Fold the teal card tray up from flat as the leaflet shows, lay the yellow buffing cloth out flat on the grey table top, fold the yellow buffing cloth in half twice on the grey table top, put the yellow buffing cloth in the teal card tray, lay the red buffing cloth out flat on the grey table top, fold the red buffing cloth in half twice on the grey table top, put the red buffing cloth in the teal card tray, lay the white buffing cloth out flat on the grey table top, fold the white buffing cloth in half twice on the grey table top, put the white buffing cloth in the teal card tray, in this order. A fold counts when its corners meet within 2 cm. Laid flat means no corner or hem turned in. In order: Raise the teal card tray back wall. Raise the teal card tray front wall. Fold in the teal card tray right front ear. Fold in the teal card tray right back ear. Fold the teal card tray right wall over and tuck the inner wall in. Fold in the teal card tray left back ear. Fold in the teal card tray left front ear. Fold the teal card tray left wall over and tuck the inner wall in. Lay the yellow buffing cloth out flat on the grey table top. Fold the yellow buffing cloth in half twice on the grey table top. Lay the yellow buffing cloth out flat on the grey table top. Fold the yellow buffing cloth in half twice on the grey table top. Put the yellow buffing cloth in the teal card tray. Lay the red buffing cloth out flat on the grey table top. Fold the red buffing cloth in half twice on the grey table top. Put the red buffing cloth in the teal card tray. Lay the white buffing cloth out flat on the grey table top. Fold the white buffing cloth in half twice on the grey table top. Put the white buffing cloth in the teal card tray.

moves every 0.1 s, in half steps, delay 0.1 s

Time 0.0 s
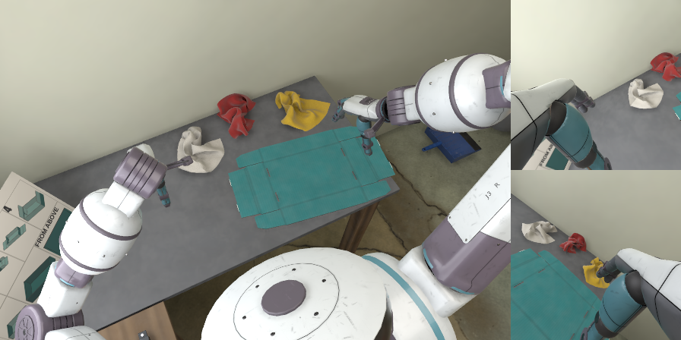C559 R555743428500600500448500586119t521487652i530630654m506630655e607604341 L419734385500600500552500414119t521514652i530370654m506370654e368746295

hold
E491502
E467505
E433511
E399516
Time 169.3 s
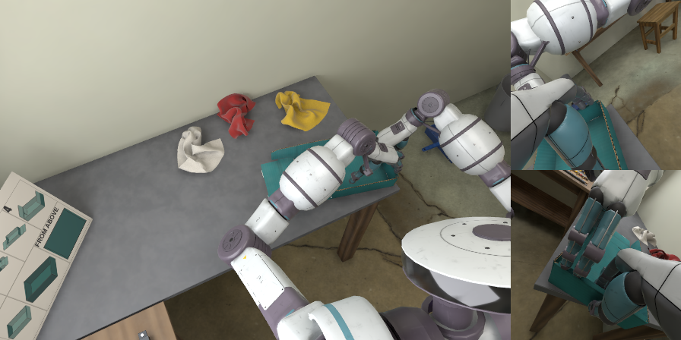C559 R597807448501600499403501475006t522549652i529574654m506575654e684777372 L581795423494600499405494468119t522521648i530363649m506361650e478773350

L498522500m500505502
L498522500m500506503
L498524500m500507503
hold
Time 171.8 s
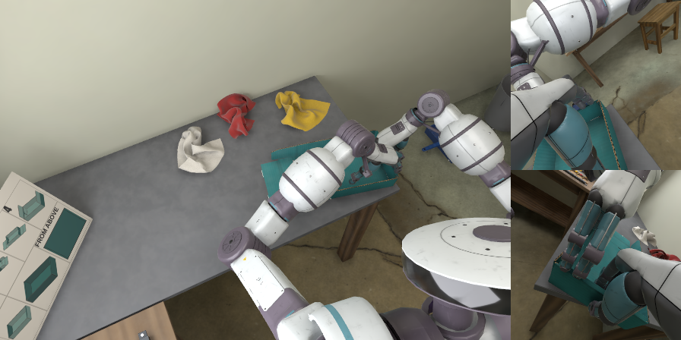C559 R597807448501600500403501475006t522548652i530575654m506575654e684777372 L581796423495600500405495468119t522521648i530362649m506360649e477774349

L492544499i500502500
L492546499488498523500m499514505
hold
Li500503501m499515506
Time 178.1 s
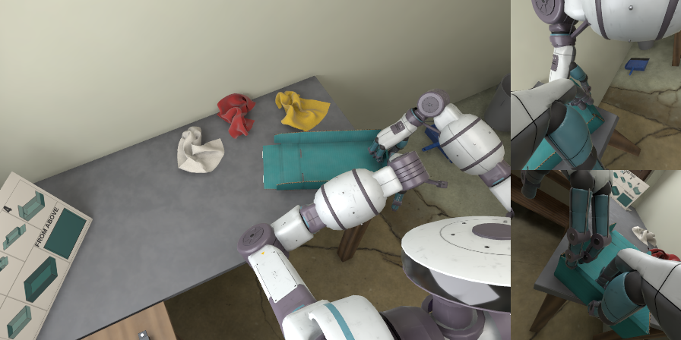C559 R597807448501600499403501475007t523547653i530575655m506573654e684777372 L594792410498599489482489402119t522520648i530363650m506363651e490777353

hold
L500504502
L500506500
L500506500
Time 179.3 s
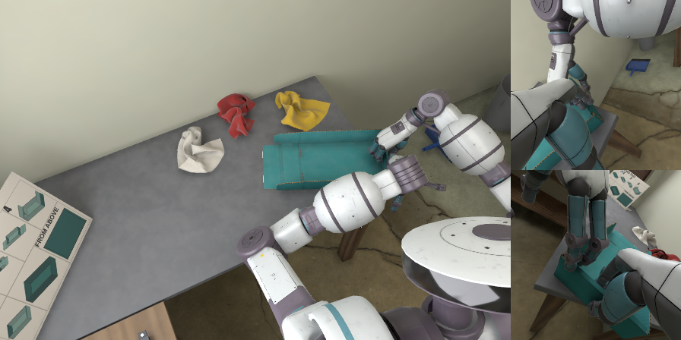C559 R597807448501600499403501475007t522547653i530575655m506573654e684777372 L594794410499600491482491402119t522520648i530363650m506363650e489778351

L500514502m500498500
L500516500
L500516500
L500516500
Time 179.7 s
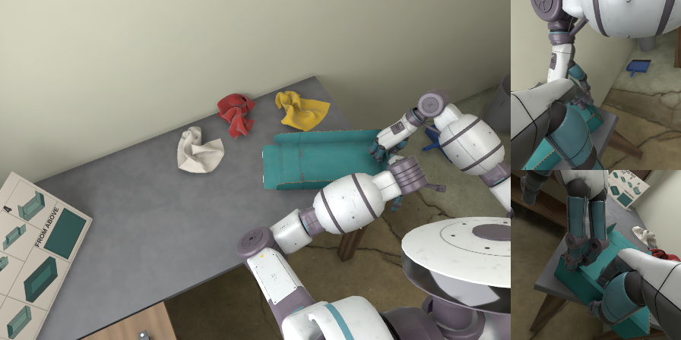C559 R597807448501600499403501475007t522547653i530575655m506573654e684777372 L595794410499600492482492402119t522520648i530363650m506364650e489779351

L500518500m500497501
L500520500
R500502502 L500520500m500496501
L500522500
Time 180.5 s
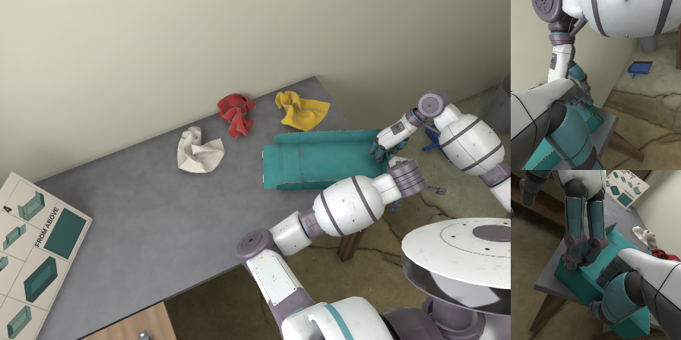C559 R597807448501600500403501475007t522547653i530575655m506573654e684777372 L595795410499600494482494402119t522520648i530363650m505364650e489779350

L498530502m500495501
L498532502m501494501
L498532502
L498534502m501494501
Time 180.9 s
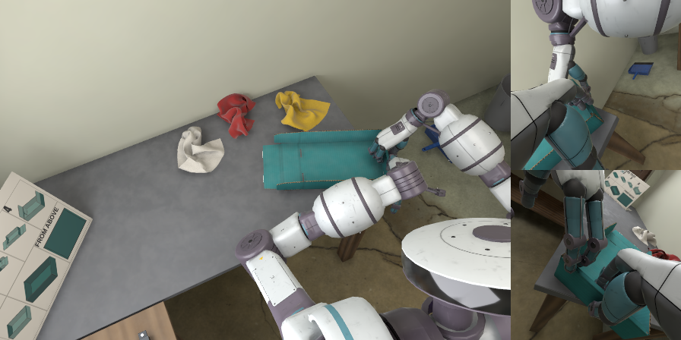C559 R597807448501600500403501475007t521547653i530575655m506573654e684777372 L595795410499600496482496402119t522520648i530363650m505364650e489780349

Lm501494501
L498534504m501494501
L502502504498500500500m501494501
hold
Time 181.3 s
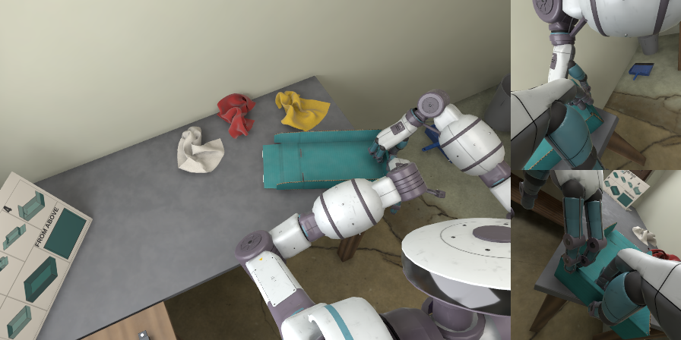C559 R597807448501600500403501475007t521546653i530575655m506573654e684777372 L595796410499600497483497402119t522520648i530363650m506363651e488780349

Rt501505498m500499499 L501502506
Lm500503500
Lm500504500
Lm500506500
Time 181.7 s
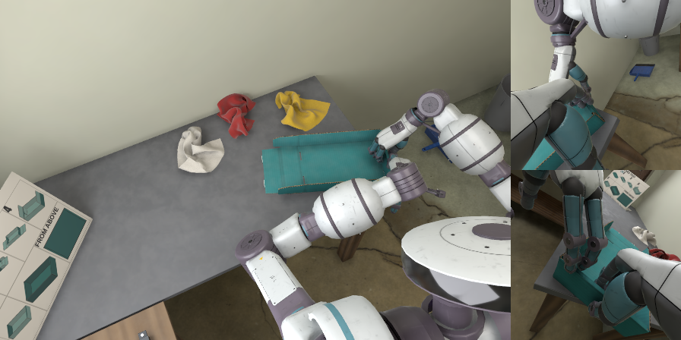C559 R597807448501600499403501475006t521547652i530575655m506572653e684777372 L595796411500600498483497402119t522520648i530363650m506357650e488780349

L498500500m499507500
R500502500 L498492498m499507501
L496480498m500505501
L492466497m500500501
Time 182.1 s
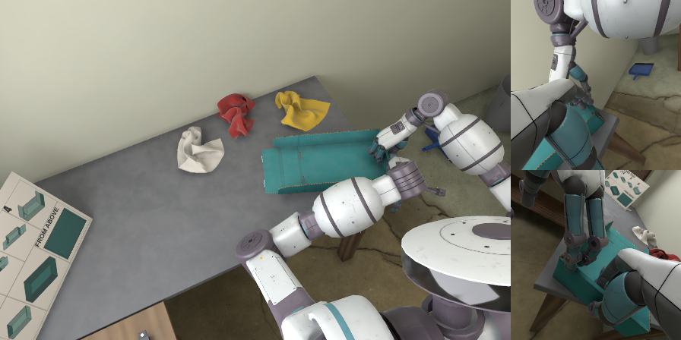C559 R597807448501600499403501475006t521547652i530575655m506572653e684777372 L595794410499600496482496402119t522521648i530363650m505364651e488780349

L481462492500502500500m500498500
L462462482502506500500e462484496
L442468474502508500500
L429474466500508500500
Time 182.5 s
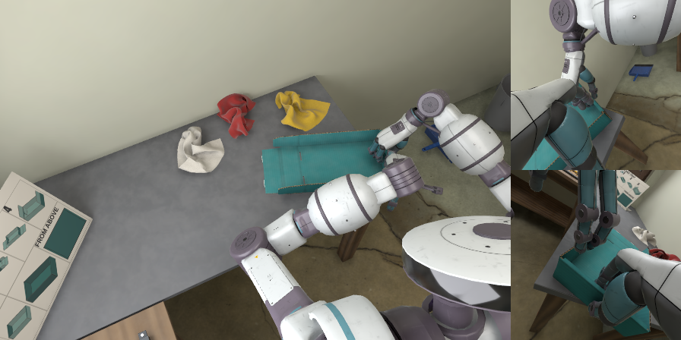C559 R597807448501600499403501475006t521547652i530575655m506572653e684778372 L589787408499600497480497402119t522520648i530363650m506363651e485778350

L422478462500510500500e422488462
L420476461500510500500
L419474463500510500500
L423474464500510500500
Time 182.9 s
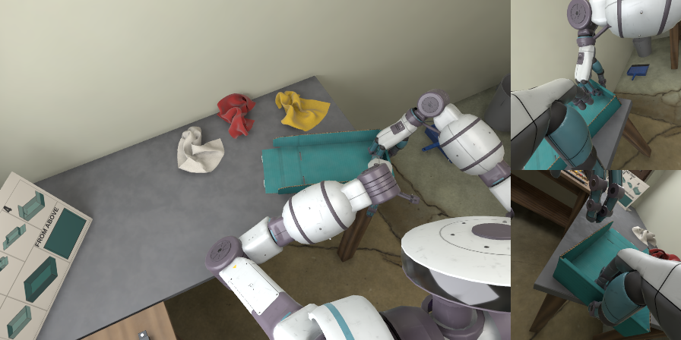C559 R597807448501600499403501475006t521547652i530575655m506572653e684778372 L571781399499600499472498404119t522520648i530363650m506363651e465774340

L423476464500508500500e421474448
L422476462500508500500
L422474462500510500500
L422476462500510500500
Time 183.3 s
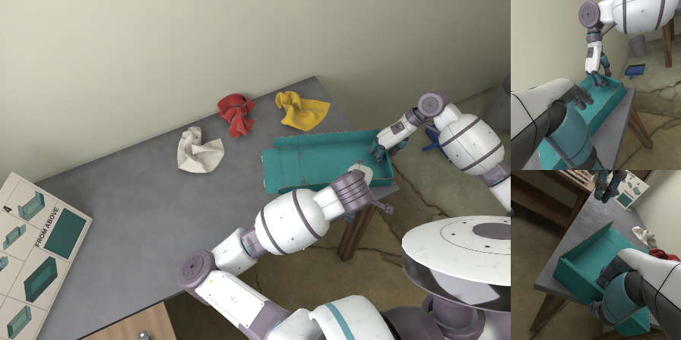C559 R597807448501600499403501475006t521547652i530575655m506572653e684777372 L556776392499600500467500406119t522520648i530363650m506363651e452770331

L421478464500510498500
L421480466500508498500
L419484467498508500500
L416488473498506500500e430450414
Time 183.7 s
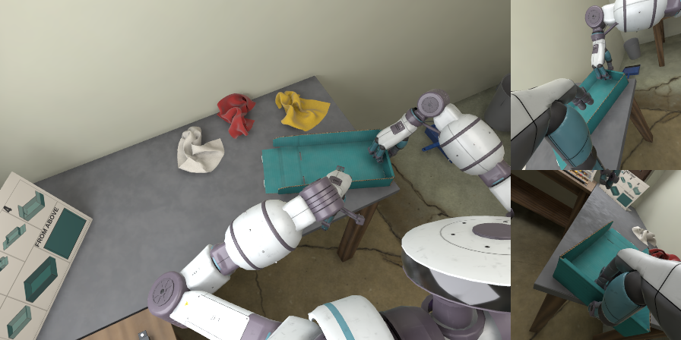C559 R597807448501600499403501475006t521547652i530575655m506572653e684777372 L540771385500600501460501408119t522520648i530363650m506363651e436764315

L414494477498506500500
L414498479500506500500
L416498479500506500500
L414498479498506500500
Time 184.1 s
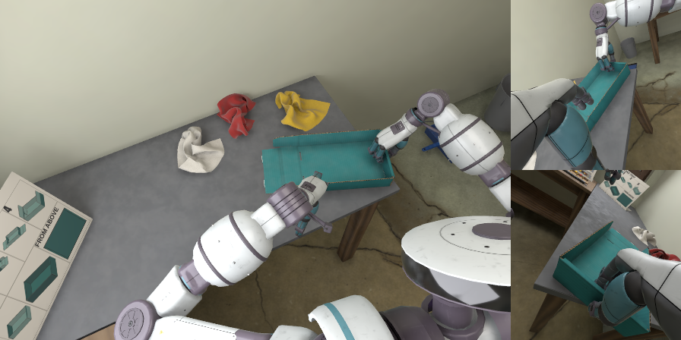C559 R597807448501600499403501475006t521547652i530575655m506572653e684777372 L522770380500600501456501410119t522520648i530363650m506363651e423753295

Rt502505499 L414500479498506500500
L414500479500506500500
L414498479500504500500
L412498479500504500500
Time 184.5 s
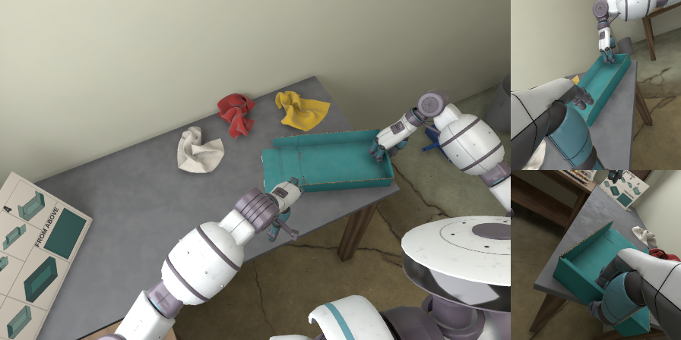C559 R597807448501600499403501475006t522547652i530575655m506572653e684777372 L504770375500600501451500413119t522520648i530363650m506363651e414740274

L408498476498506500500
L408500476498506500500
L408498476500506500500
L412498477500506500500
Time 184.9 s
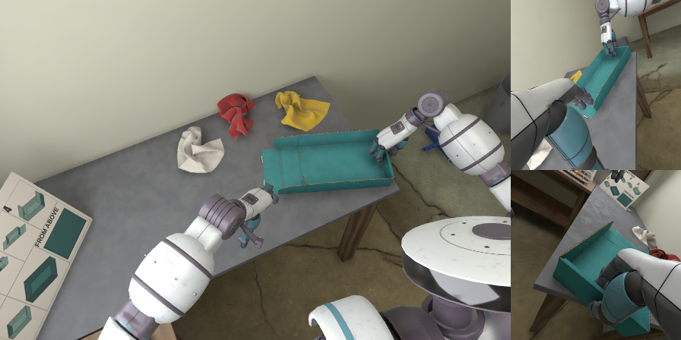C559 R597807448501600499403501475006t522547652i530575655m506572653e684777372 L485769370500600500448500415119t522520648i530363650m506363651e409722255

L412498477500506500500
L414502477498506500500
L414502479498504500500
L414500479500504500500
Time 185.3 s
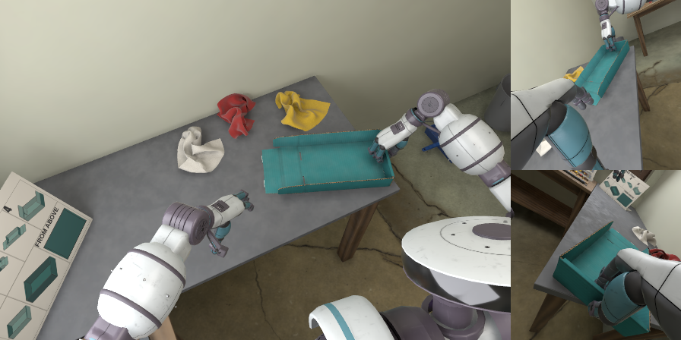C559 R597807448501600499403501475006t522547652i530575655m506572653e684777372 L466769366500600500444500417119t522520648i530363650m506363651e410703241

L412498477500506500500
L410496477500506500500e513456471
L410496479498506500500
L410496479498506500500
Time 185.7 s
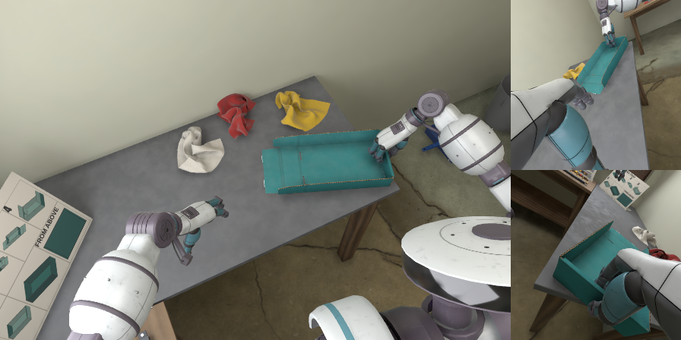C559 R597808448501600499403501475006t522547652i530575655m506572653e684778373 L445768360500600501440501420119t522520648i530363650m506363651e413689233

L419498482500506500500
L439500486
L461500490498502502500
hold
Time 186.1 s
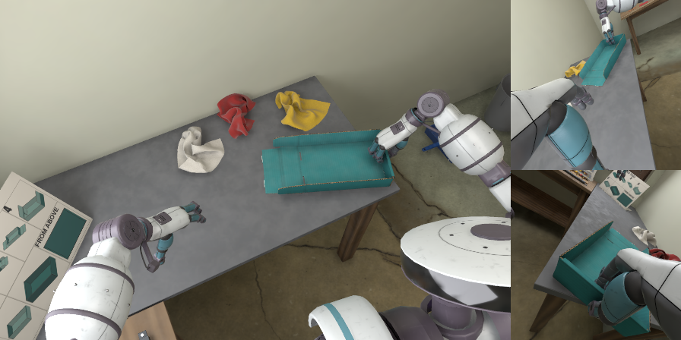C559 R597807448501600499403501475006t522547652i530575655m506572653e684778372 L432768357501600501437501422119t522520648i530363650m506363651e414685230

L496500500
hold
hold
Rt501507498i500495499m500499500
Rt502514495i500490497m500497499
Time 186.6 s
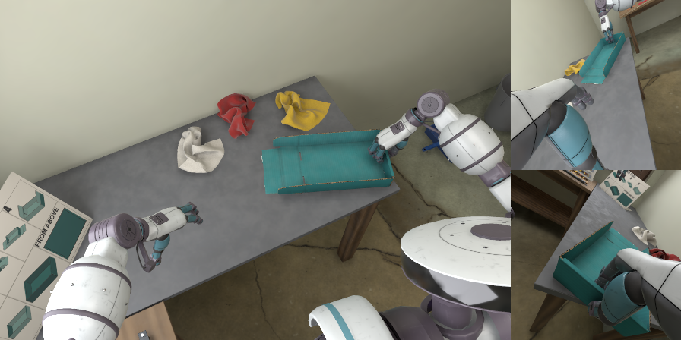C559 R597808448501600499403501475004t523548652i530574655m506571653e684778373 L431768357500600500437500422119t522520648i530363650m506363651e414686230

Rt503521492i499485495m500494498
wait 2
Ri500485495e510484501
Re525464509
Rt502521492e537452514
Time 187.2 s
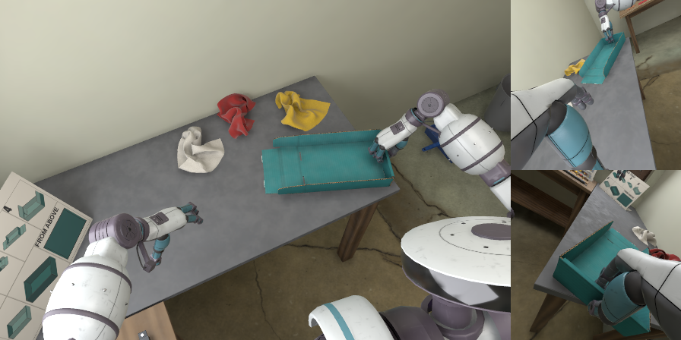C559 R597807448501600499403501475004t523548652i529574655m506571653e684777373 L431768357500600500437500422119t522520648i530363650m506363651e414685231

Re539452516
Re535450516
Re533450515
Re529450515
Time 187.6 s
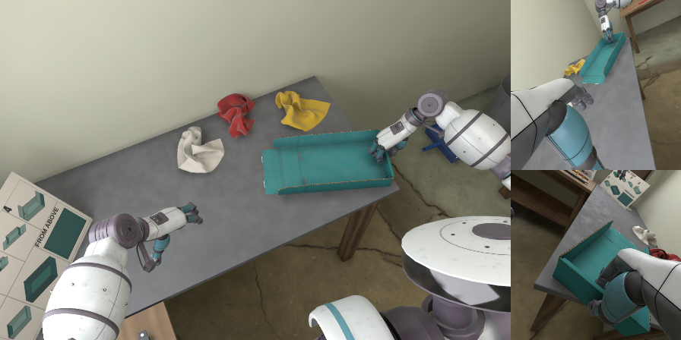C559 R596807448501600499403501475004t523549652i530574655m506571653e692767376 L431768357500600500437500422119t522520648i530363650m506363651e414685231

Re527450515
Re524450517
Re520452516
Re519454514
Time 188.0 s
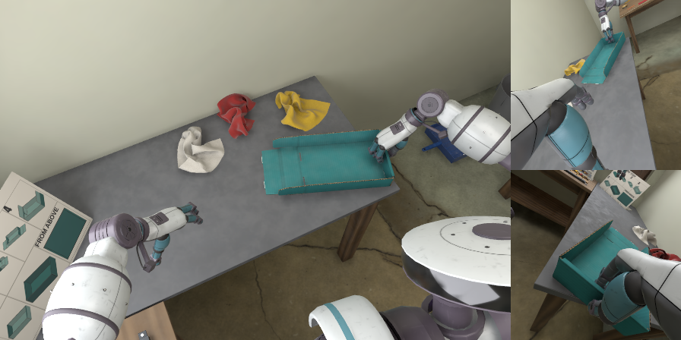C559 R597808448501600499403501475004t523549652i530574655m506571653e697756380 L431768357500600500437500422119t522520648i530363650m506363651e414685231

Re517454514
Re515454514
Re511454513
Re509456513
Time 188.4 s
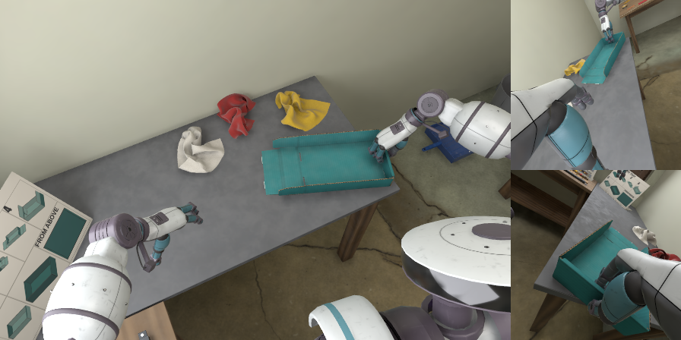C559 R597808448501600499403501475004t523549652i530574655m506571653e701746383 L431768357500600500437500422119t522520648i530363650m506363651e414685231

Re509458513
Re507458515
Rm501496499e505458515
Re503458512
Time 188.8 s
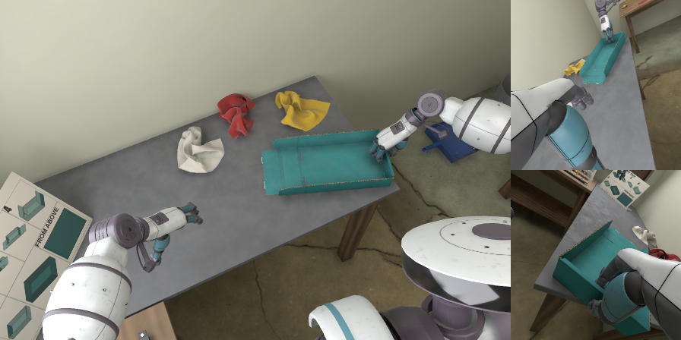C559 R597808448501600499403501475004t523549652i530574655m506571654e703735386 L431768357500600500437500422119t522520648i530363650m506363651e414685231

Re503460512
R500502498500504500500
R500500496500508500500
R499500492500516500500
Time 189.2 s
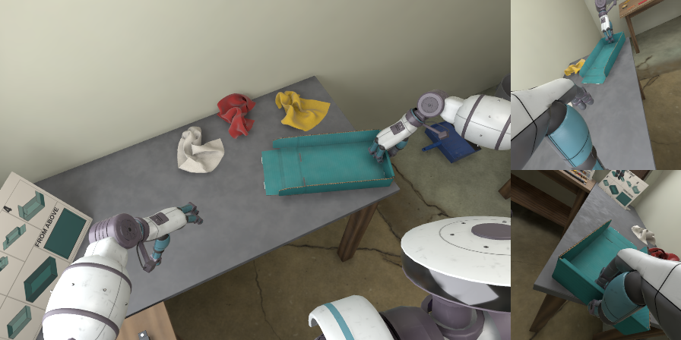C559 R596807448501600499402501478004t523549652i530574655m506572654e704730387 L431768357500600500437500422119t522520648i530363650m506363651e414685231

R497498490500522500500
R497496486502526502500
R497496486502526502500
R499496476502526500500
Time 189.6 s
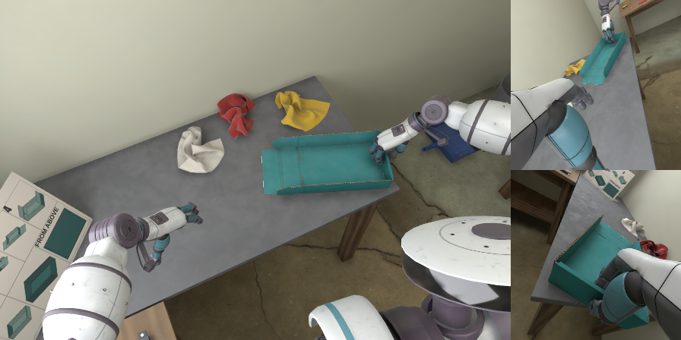C559 R596807446500600500400500493004t522549652i530573655m506573654e707729385 L431768357500600500437500422119t522520648i530363650m506363651e414685231

R500498466500526500500
R499498454500526500500
R499498448500524500500
R498498443500524502500
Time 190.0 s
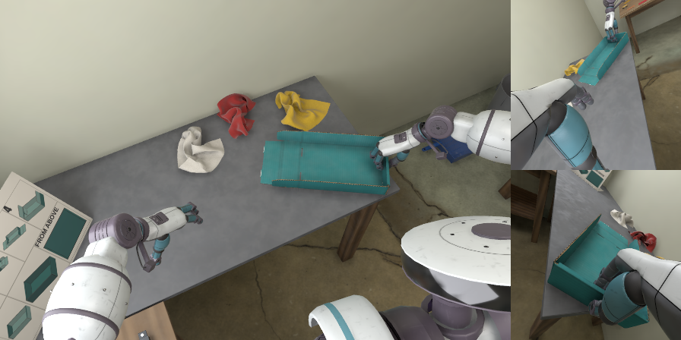C559 R596807437501600500401501514004t521549652i530573654m506573655e714726378 L431768357500600500437500422119t522520648i530363650m506363651e414685231

R498500441500524502500
R498502441500524500500
R496500443500524500500
R492500445500524500500e516492482
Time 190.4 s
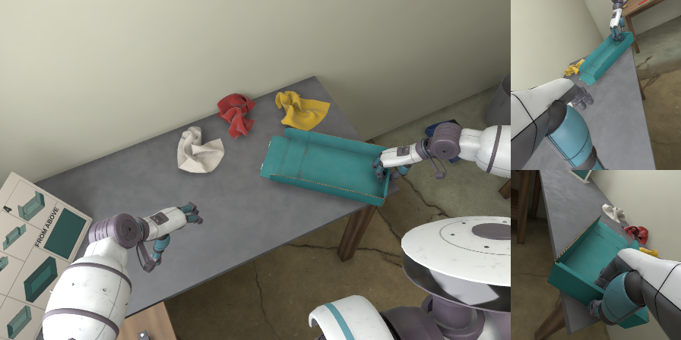C559 R595807426500600500404500529004t521549652i530573654m506573655e719725373 L431768357500600500437500422119t522520648i530363650m506363651e414685231

R485500446500526500500
R481500448500526500500
R483504448498528500500
R483502448500528500500
